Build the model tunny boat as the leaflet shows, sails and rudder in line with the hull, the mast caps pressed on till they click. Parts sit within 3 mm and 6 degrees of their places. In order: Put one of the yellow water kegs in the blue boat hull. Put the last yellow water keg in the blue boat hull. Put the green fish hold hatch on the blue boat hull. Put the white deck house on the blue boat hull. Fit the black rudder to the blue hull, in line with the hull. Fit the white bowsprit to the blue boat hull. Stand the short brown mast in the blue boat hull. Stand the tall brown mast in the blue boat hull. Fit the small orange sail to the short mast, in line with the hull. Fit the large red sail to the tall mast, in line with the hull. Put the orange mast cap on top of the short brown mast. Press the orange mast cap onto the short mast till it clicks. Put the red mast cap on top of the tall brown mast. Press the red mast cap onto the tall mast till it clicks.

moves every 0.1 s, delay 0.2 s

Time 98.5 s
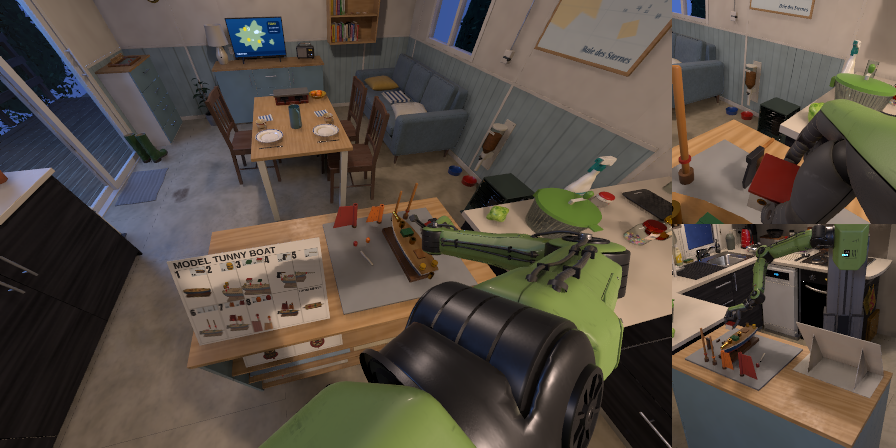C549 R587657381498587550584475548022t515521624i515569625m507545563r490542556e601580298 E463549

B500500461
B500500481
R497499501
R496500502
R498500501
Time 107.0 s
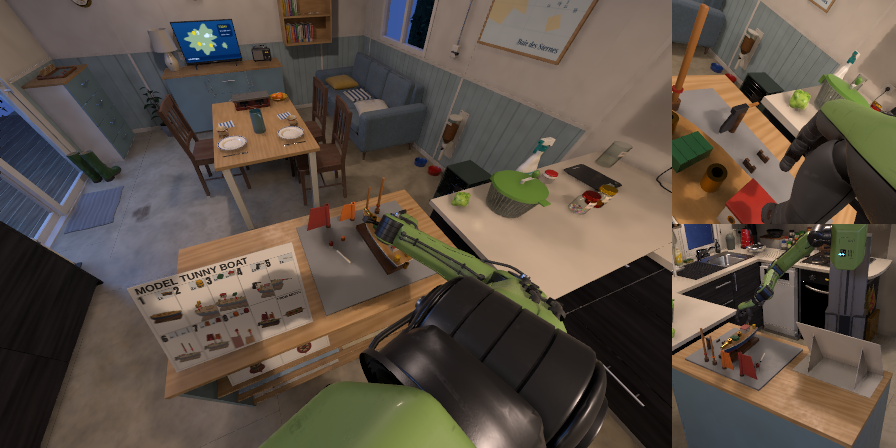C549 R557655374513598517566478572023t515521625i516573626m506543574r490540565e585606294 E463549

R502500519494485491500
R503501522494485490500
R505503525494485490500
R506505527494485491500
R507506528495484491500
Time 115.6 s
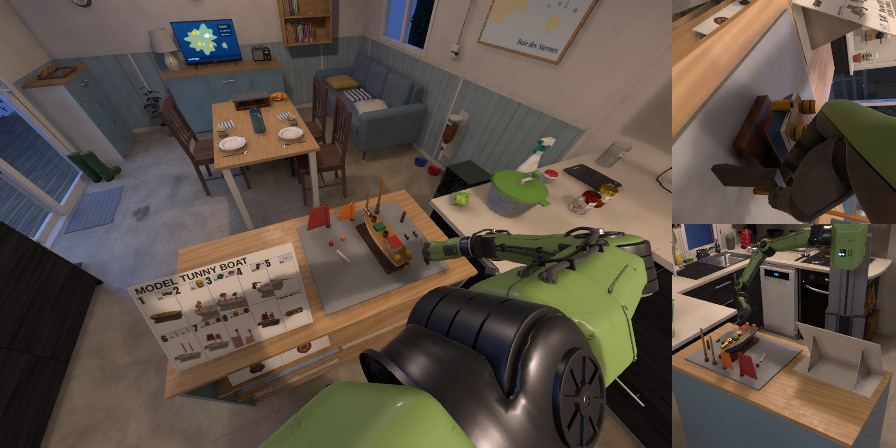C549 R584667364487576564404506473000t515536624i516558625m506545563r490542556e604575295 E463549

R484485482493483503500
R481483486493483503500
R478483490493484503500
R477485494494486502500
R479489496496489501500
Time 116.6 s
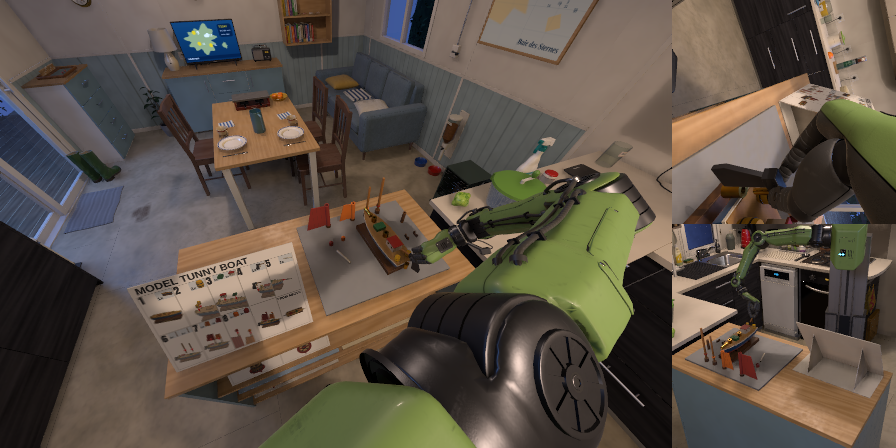C549 R567657352461584538425495434000t515536624i516558625m506545563r490542556e599560310 E463549

R500503500501500499500
R500500500
hold
hold
hold
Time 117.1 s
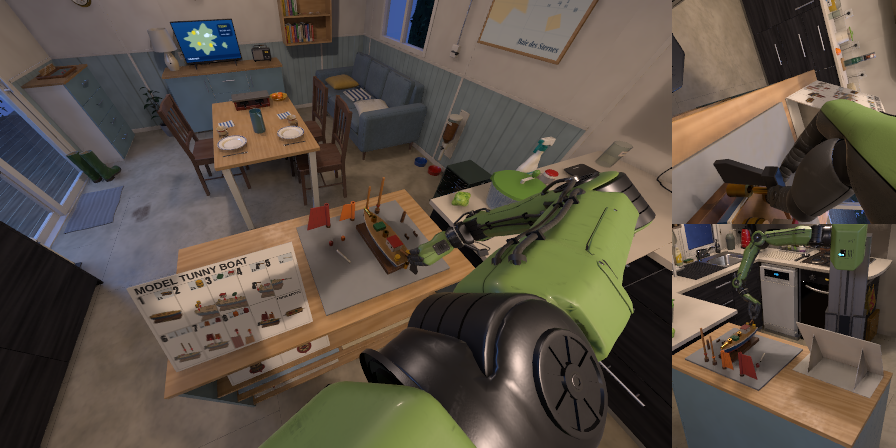C549 R566659352463584540425498434000t516537624i516558625m506545563r490543556e599560310 E463549

hold
R500502499503501502500
R500505497509501506500
R501506496511502507500
R501505497507503504500
R500504498503503501500
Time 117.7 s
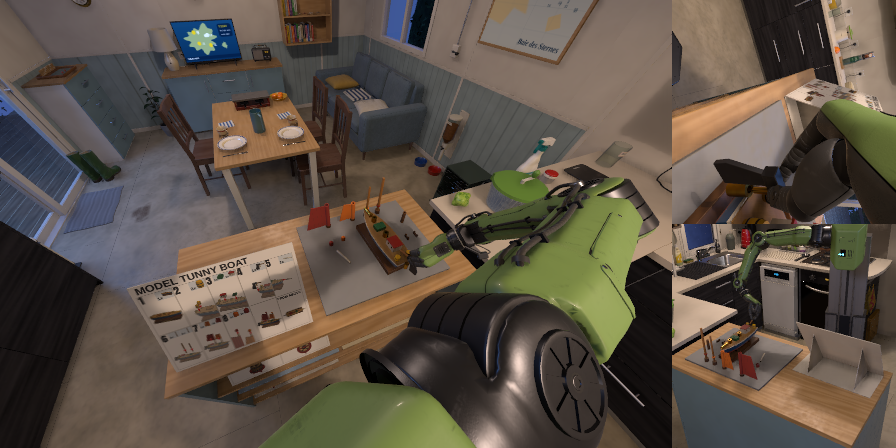C549 R566660351461580544424499435000t516537624i516558625m506545563r490543556e601562307 E463549

R498504499501503500500t501517494i503481492
R499505500500504500500
R500505500500505500500
R500505499500505500500
R499505499500505500500
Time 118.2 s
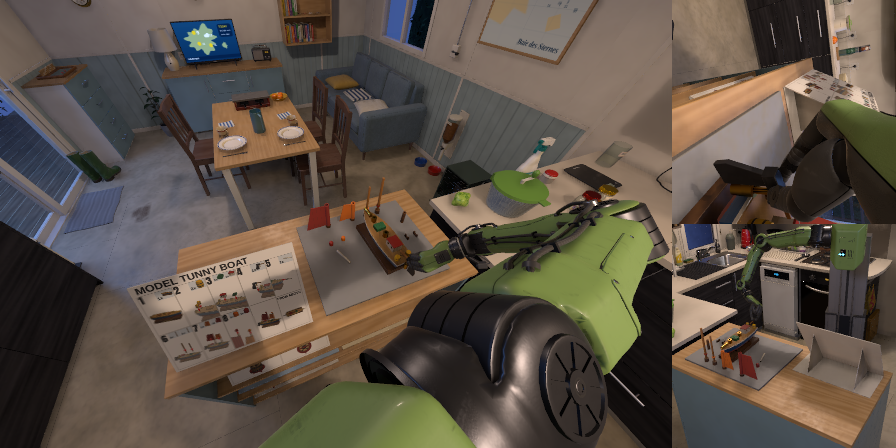C549 R566662351460576552421500439000t516536624i516558625m506545563r490543556e603566302 E463549

R498505499500504500500
R498505499500504500500
R499505499500505500500
R499505499499506500500
R499505499499506500500
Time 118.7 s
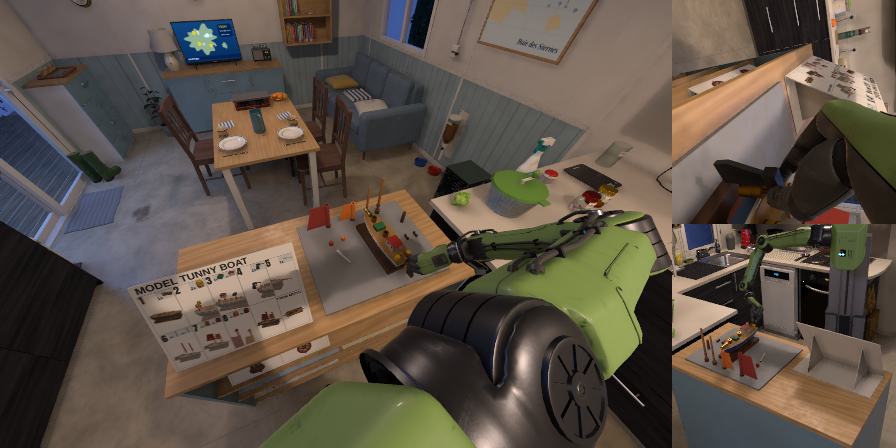C549 R566665350465576555416500446000t516536624i516558625m506545563r490543556e604569299 E463549

R498505499500504500500
R498504499501502499500
hold
R500500500500500500500
hold
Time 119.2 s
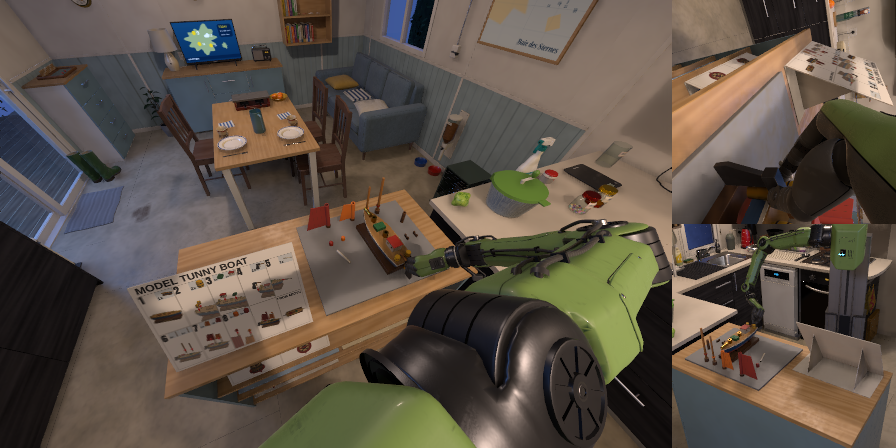C549 R565668350469576557412500452000t515536624i516557625m506545563r490543556e605571296 E463549

hold
hold
hold
R500500500
Rt501511496i502489496
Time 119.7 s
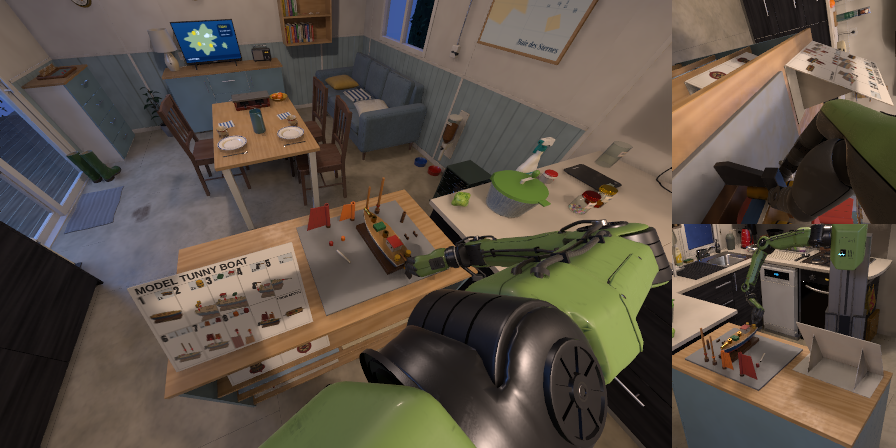C549 R565668350469576557412500452000t515536624i516557625m506545563r490543556e605571296 E463549

Rt500502499i500498499
Rt500499500i500501500
Rt500498500i500502500
Rt500497500i499503500
Rt500494500i499506500m500500502r500499502
Rt500493500i499507500r500499505
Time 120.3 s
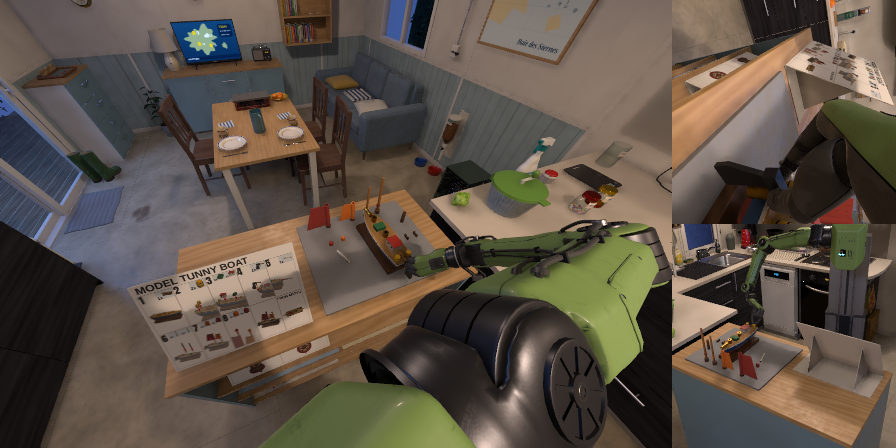C549 R566668350469576557412500452003t515534624i516559625m506545563r490543556e605571296 E463549

Rm500499507r500497507
Rm500499504r500498507
Rm500499507
R501499499500499500500m500500505r500500503
R502496497500496500500m500500505
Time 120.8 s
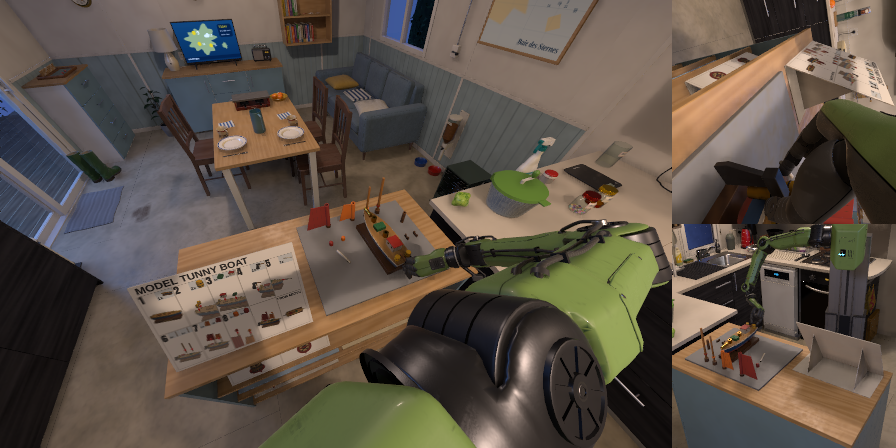C549 R566668350469576557412500452014t515527624i515567625m507544568r490540563e605571296 E463549

R503494496500493500500
R504492495500491501500
R504490494499490501500
R504489493499489501500
R504489494499489501500
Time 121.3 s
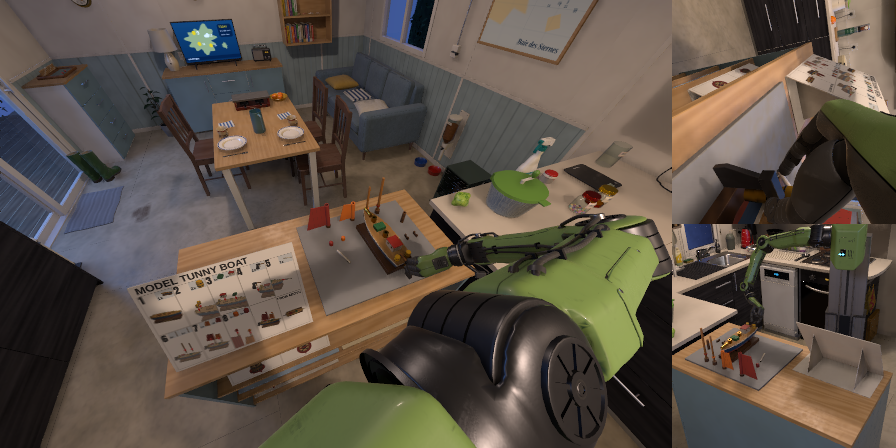C549 R567666349464576554416499445014t515526624i515568625m507543574r490540566e604569298 E463549

R504491495499491501500
R502493496499494501500
hold
hold
hold
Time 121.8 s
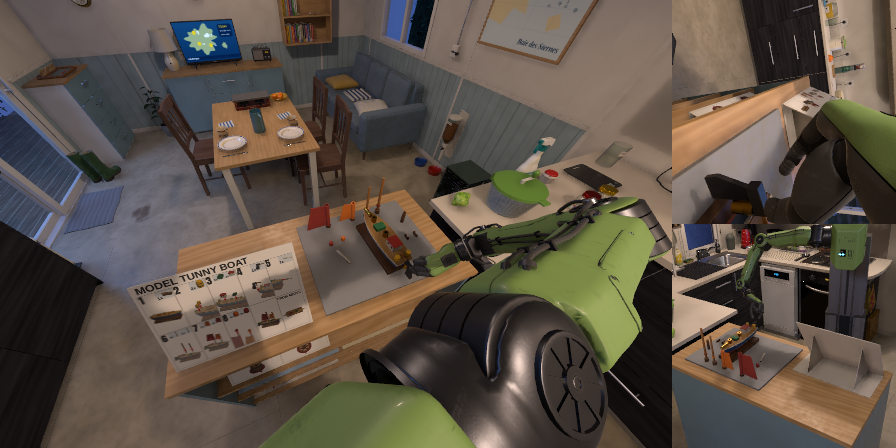C549 R568661346454576546427497432014t515526624i515568625m507543574r490540566e603565303 E463549

hold
R497499508503502501500t500496500i500503500
R494499517505505501500t500492500i500508500
R491497528508509502500i500507500
R489496532509511503500
R492497523507508503500
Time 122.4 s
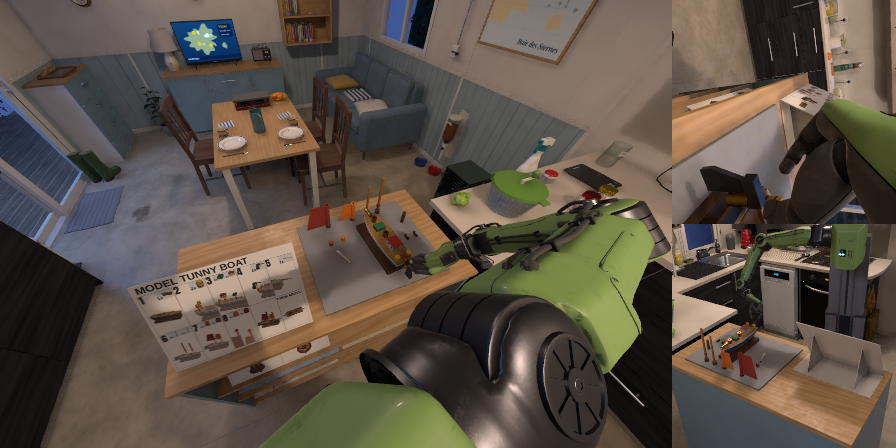C549 R567661349455574550425498434020t515523624i515571625m507543574r490540566e603566302 E463549

hold
R500500501
hold
hold
hold
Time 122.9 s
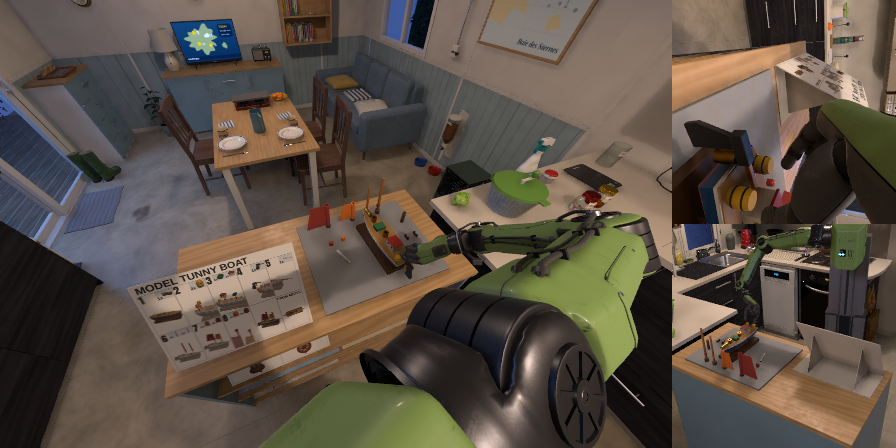C549 R565659358458567561419501442026t515519624i515575625m507543574r490540566e603570300 E463549

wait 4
R501500508502503499500
R502500516505506499500
R504500522507508499500
R505501523508509499500
R506501525508510499500
R506500525507510499500
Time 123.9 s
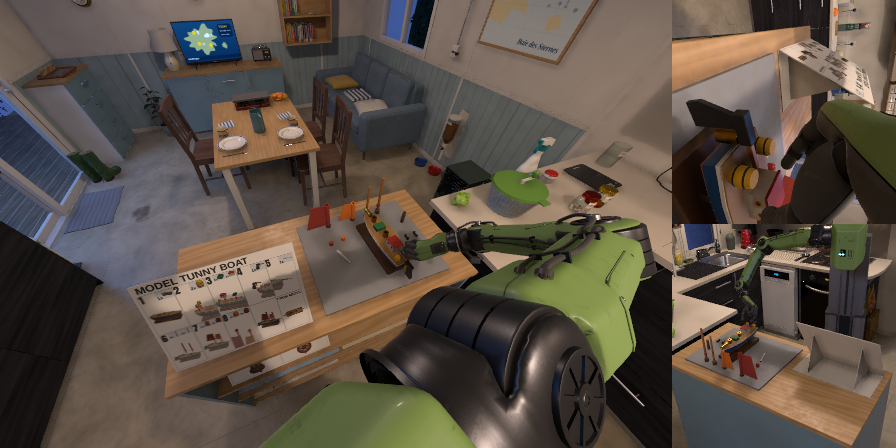C549 R566659364463564567415505448026t515519624i515575625m507543574r490540566e603572299 E463549

R506500524507510499500
R505500523507510499500
R505499523507510499500
R505498523507510500500
R505499523506510500500
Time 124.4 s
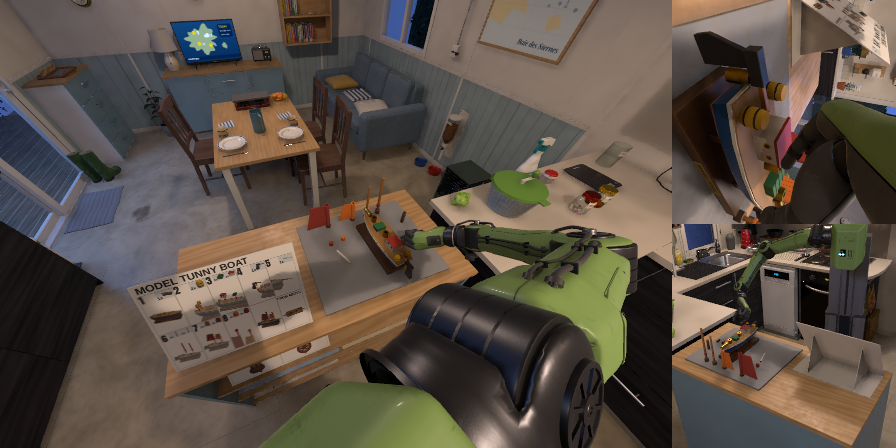C549 R569659377477555580407512465026t515519624i515575625m507543574r490540566e602578297 E463549

R505499522506511500500
R504499522506510500500
R505500521505510500500
R504501520504511501500
R504501520504511501500
